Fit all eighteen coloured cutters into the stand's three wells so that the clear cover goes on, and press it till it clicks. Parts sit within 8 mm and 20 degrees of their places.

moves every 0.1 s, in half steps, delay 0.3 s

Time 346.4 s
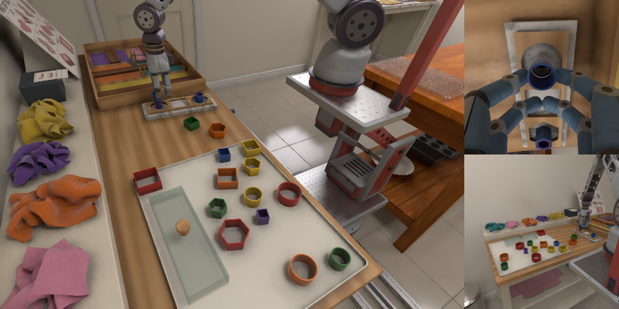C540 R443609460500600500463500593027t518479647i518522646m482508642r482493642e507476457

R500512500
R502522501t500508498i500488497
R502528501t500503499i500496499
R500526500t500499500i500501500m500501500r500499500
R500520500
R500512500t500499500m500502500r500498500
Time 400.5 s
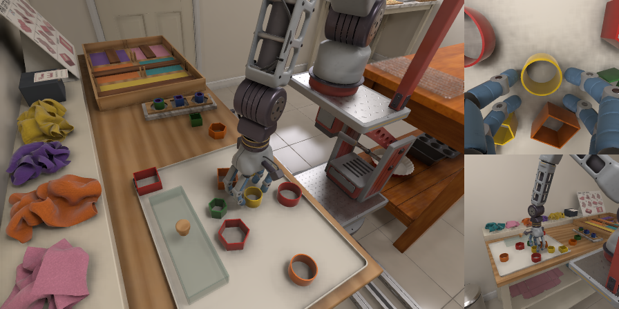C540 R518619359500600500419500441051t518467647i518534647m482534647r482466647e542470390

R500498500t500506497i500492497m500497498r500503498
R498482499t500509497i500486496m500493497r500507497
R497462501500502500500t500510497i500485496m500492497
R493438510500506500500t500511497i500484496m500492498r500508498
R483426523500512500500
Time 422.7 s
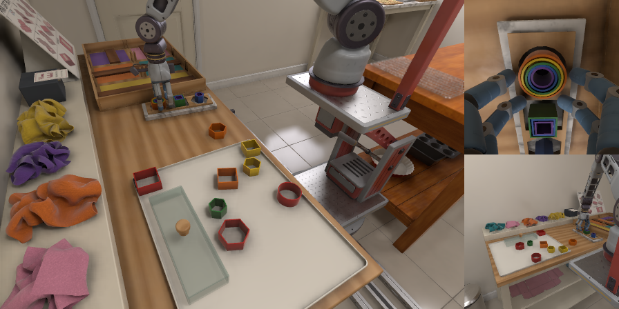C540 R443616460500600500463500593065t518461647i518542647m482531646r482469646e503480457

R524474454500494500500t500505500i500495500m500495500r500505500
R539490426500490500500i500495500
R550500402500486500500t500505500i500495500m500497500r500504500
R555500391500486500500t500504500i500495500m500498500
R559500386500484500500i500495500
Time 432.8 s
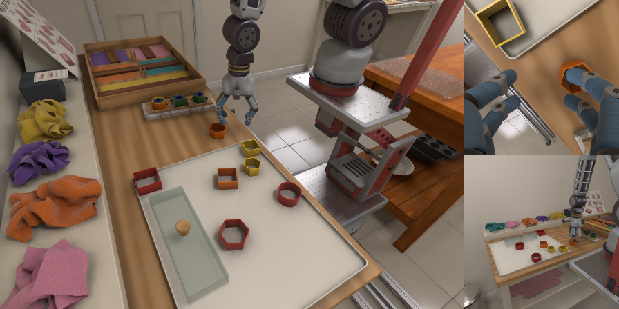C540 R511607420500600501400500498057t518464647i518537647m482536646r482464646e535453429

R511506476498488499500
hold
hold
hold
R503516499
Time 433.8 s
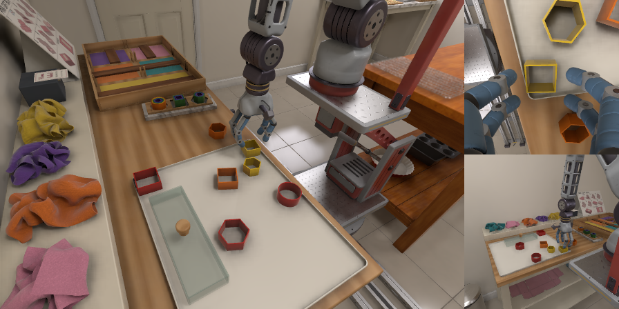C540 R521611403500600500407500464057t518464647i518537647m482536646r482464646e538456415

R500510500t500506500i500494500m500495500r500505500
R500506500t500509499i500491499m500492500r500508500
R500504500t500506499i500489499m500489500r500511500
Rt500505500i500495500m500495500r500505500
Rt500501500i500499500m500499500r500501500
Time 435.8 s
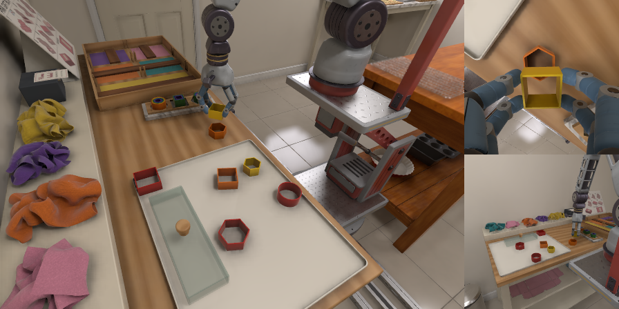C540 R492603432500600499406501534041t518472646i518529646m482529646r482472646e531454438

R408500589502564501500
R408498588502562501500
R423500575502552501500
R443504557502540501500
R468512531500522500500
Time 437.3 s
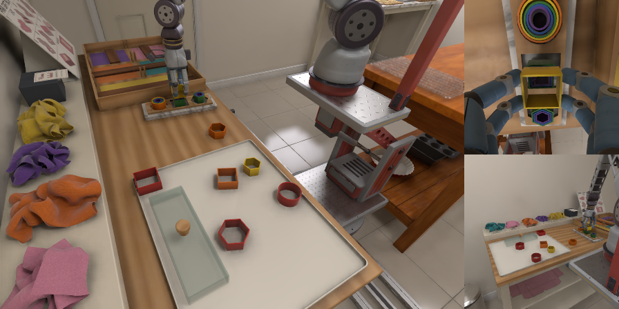C540 R457606466500600500463500593041t518472646i518529646m482529646r482472646e514468460

R500510500
hold
hold
hold
R500510500
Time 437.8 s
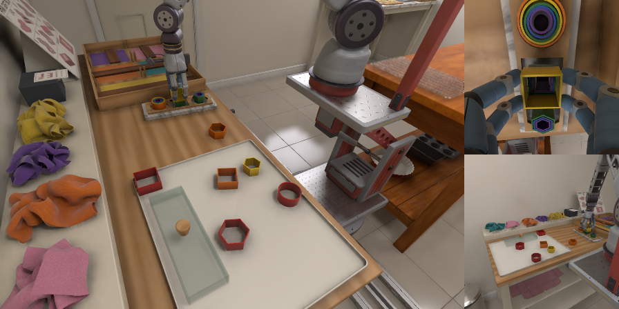C540 R456610465500600500462500593041t518472646i518529646m482529646r482472646e511470460

R500522500
R501528503
R501526503t500507498i500490498m500490498r500510498
R501520503t500502499i500497499m500497499r500503499
R500512500t500499500i500501500m500501500r500499500
R500506500
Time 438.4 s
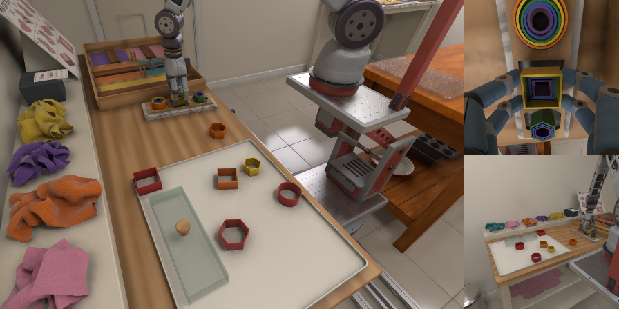C540 R456614466500600500462500593041t518472646i518529646m482529646r482472646e510473460

Rt500499500i500501500m500501500r500499500
Rt500499500
R500498500t500498500i500501500m500501500r500498500
R500482500t500495500i500505500m500505500r500495500
R501464498t500495500m500506500r500495500
R507456490t500496500m500504500r500496500
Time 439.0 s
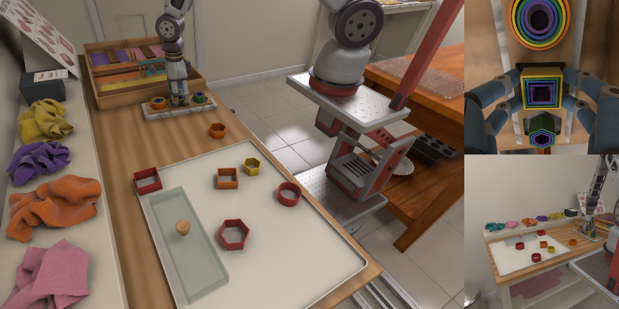C540 R456616466500600500462500593045t518470646i518531646m482531646r482470646e508474461

R519460478500502500500i500502500m500502500
R541476451r500498500
R562492423500502500500
R580500403498504499500
R588498397498504499500
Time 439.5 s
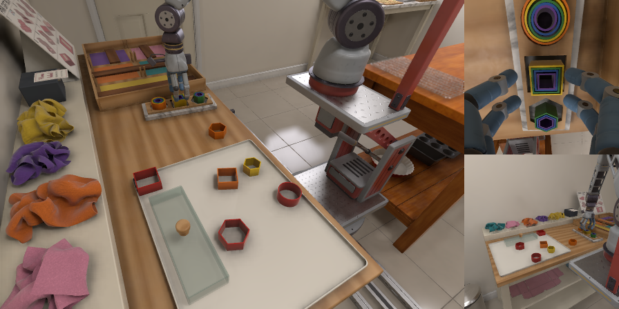C540 R458608464500600500463500593055t518464646i518535646m482536646r482465646e513468459

R588498396501504498500
R588500396
R590500396498504499500
R588500396498504499500
R588502396498504499500
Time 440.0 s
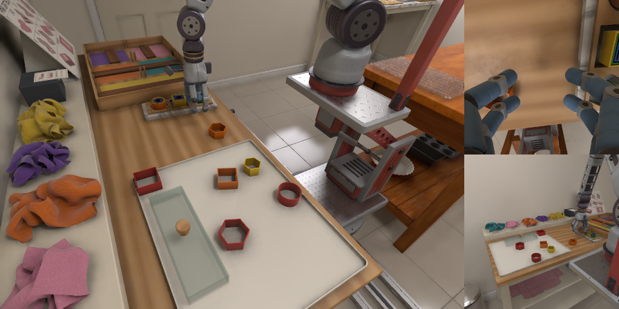C540 R478607439500600500466500594056t518464646i518536646m482536646r482464646e522460444

R587502395498504499500
R587500395498504499500
R586500396
R584500400498504499500
R579500407
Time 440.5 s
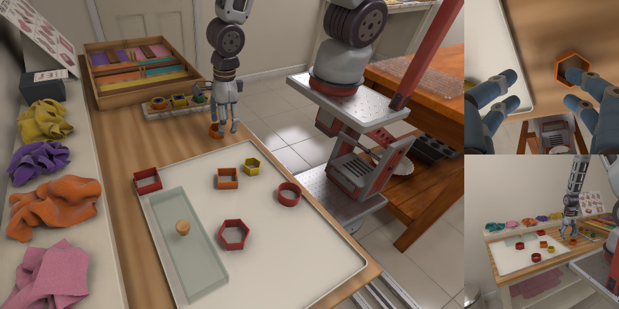C540 R502607412500600500469500595056t518464646i518536646m482536646r482463646e532456426

R561504427
R538508452501502498500
R517506477
R506502492498500499500
hold
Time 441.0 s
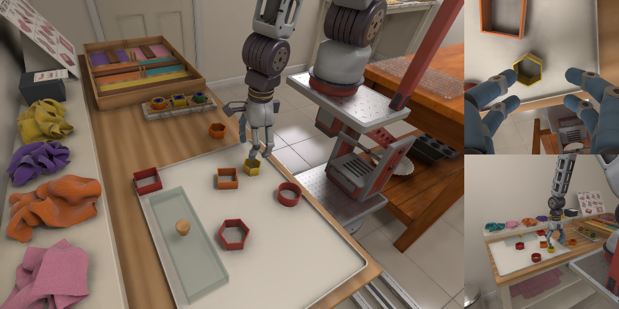C540 R523607387499600500471500596056t518464646i518536646m482536646r482463646e545455409

hold
R501514498500502500500
R504530497500504500500
R504542497
R501544498
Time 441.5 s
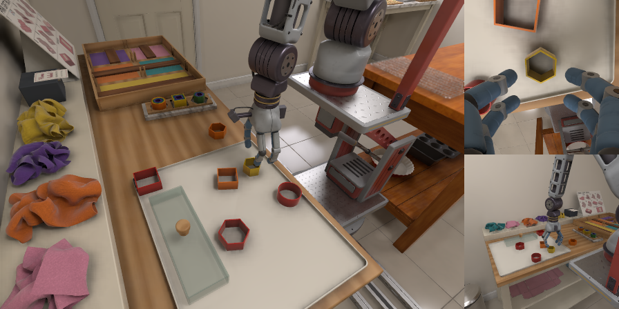C540 R525608384500600500472500596056t518464646i518536646m482536646r482463646e546456406

R498536499
R500522500t500501500i500498500m500498500r500501500
R500510500t500505500i500495500m500495500r500505500
Rt500508500i500492500m500492500r500508500
R500502500t500511500i500489500m500490500r500511500
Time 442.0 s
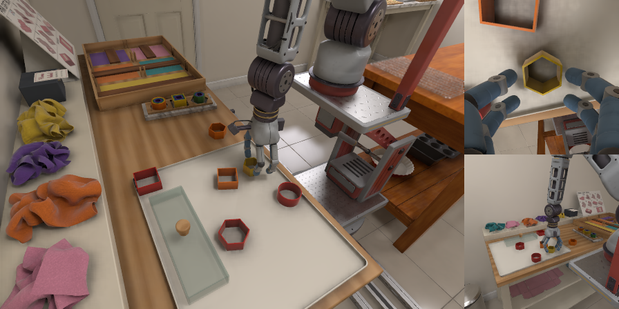C540 R525618384500600500474500597056t518464646i518536646m482536646r482463646e541463400

Rt500511500i500488500m500488500r500511500
Rt500501500i500498500m500499500r500501500
R500498500t500503499i500492498m500497499r500502499
R500486500t500507497i500487496m500494497r500506497
R499468502t500509497i500486496m500491497r500509497
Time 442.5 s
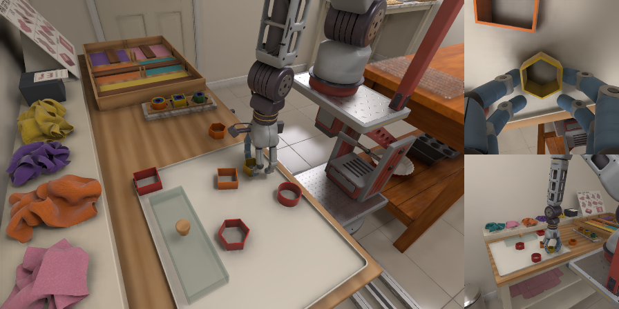C540 R525619383500600500474500597042t518472647i518530647m482525646r482474646e540464399

R496442509t500512497i500485496m500491498r500510498
R491428520r500506499
R477440544i500485496
R463464571501498498500
R451486596501496498500
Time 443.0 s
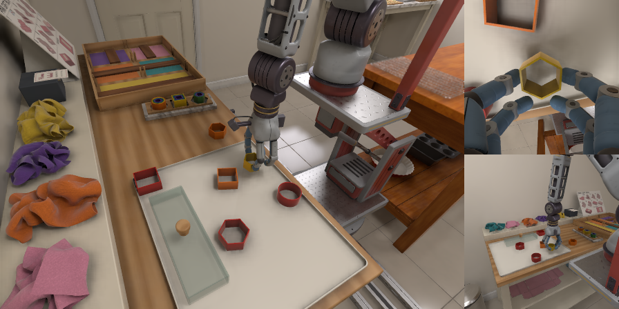C540 R525614384500600500474500596041t518471646i518528647m482518644r482481644e544459404

R446496612500496500500
R442502616502496501500
R442500616502496501500
R442500614502496501500
R444500615502496501500
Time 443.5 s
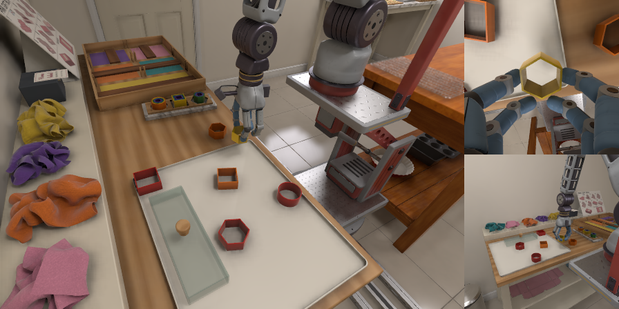C540 R515603404501600499472501596041t518472646i518528647m482514643r482485643e542452422

R442502614502496501500
R441502616502496501500
R441500616502496501500
R440498615502496501500
R439500613502496501500
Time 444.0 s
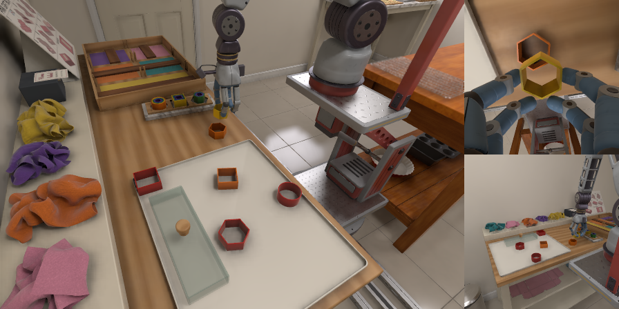C540 R500603435500600499468501595041t518472646i518528647m482514643r482485643e533453441

R442500610502496501500
R452502593502496501500
R465506570
R478512538502498501500
R491516515
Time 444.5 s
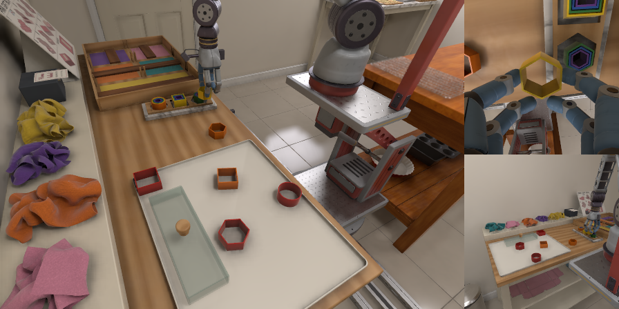C540 R486603462500600499465501594041t518472646i518528647m482514643r482485643e527456460

R496512503
hold
R500502500
hold
hold
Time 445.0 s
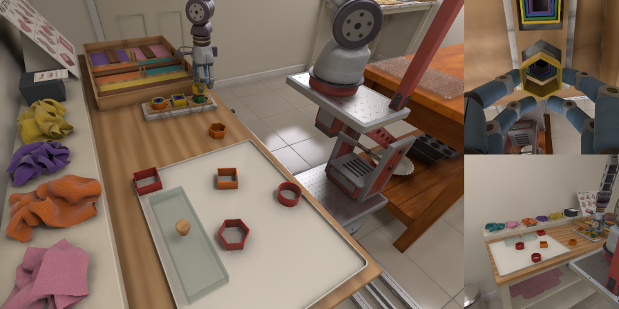C540 R479606475500600500463500593041t518472646i518528647m482514643r482485643e523460466

R499506497
R497512496
R496514498
R500512500
R500508500
hold
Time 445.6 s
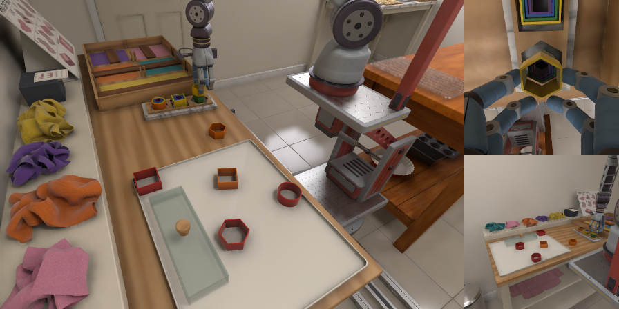C540 R479608474500600500463500593041t518472646i518528647m482514643r482485643e522461466

hold
hold
R500510500
R500522500
R500528500
R502526501t500509498i500488497
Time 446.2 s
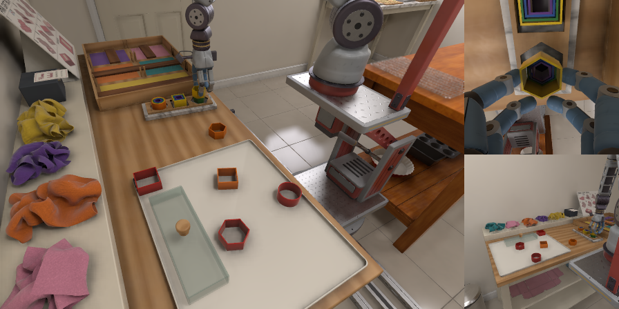C540 R479609474500600500463500593041t518472646i518528647m482514643r482485643e520462466

R501520503t500503499i500496499
R499512502t500499500i500501500
Rm500501500r500499500
R500504500t500499500i500501500m500502500r500498500
R500502500t500499500
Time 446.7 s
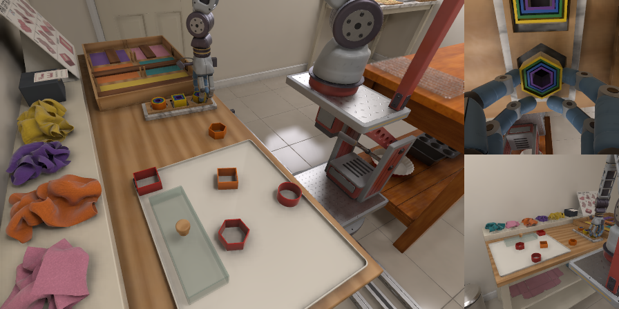C540 R479615474500600500463500593042t518471647i518529647m482514643r482485643e516466467

Rt500497500i500503500m500504500r500496500
R500496500t500494500i500506500m500511502r500489502
R498494499t500499500i500501500
R500480500t500497500i500503500m500513502r500488502
R501466498t500495500i500505500m500513502r500488502
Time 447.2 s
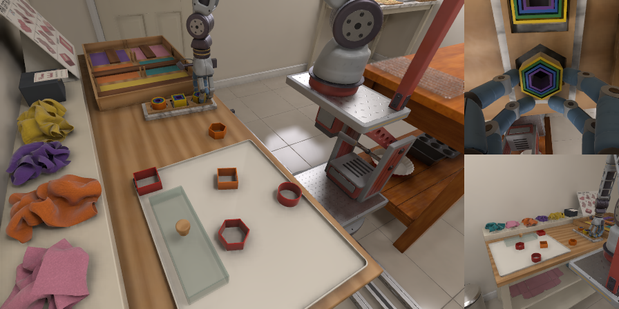C540 R479616475500600500463500593046t518469647i518531647m482515643r482484643e516467467

R507458490t500492500i500508500m500514501r500487501
R514466471500502500500i500506500
R527480438500504500500t500498500i500502500
R540494404500506500500t500501500
R553500381500506500500
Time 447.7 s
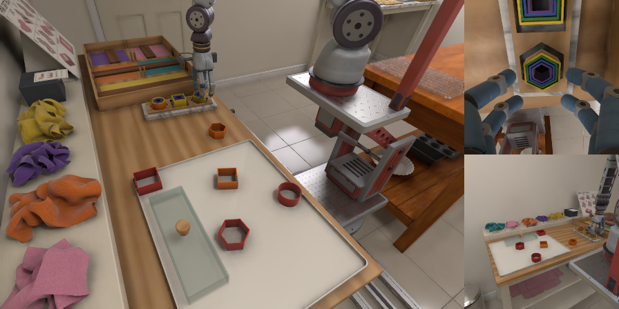C540 R479611474500600500463500593058t518463647i518537647m482532646r482468646e520462466

R556500374498506499500
R555500371498508499500
R551500380498508499500
R539504408
R525508441498504499500
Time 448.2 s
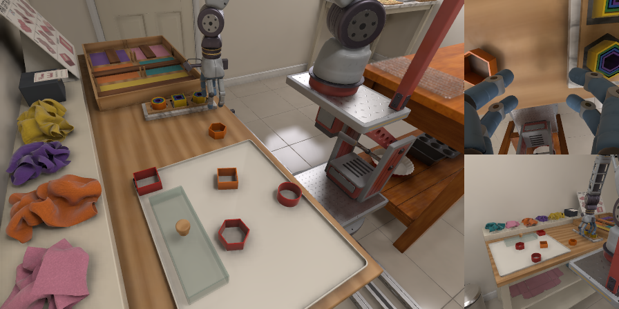C540 R489607452500600500467499595065t518460647i518540647m482540646r482461646e525457450

R514506471
hold
hold
hold
R499516497500502500500
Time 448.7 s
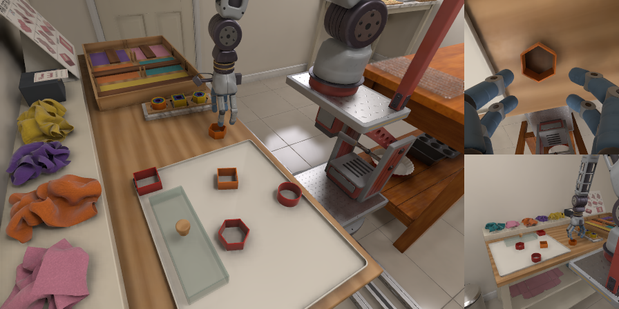C540 R499608428500600500473500596064t518460647i518540647m482540646r482461646e529456436

R498534495500506500500
R498546495
R499546497500502500500
R499538497
R500524500t500502500i500498500m500498501r500502501
